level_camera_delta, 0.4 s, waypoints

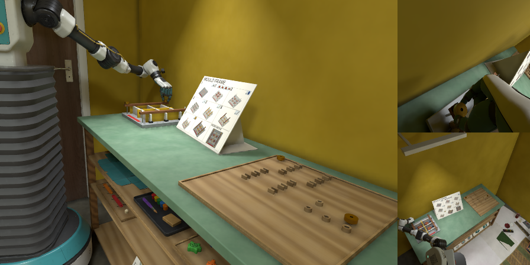R -195 252 1635, 0 100 0, 88 0 -47, 10, tips 15 30 124, 15 65 126, 7 45 62, -10 43 56, -22 42 51. Base. Camera 1126, 1 27 96, 100 -5 0

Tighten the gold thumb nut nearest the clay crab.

R499500500500495500490t500499500i500501500m500500500r500500500l500500500
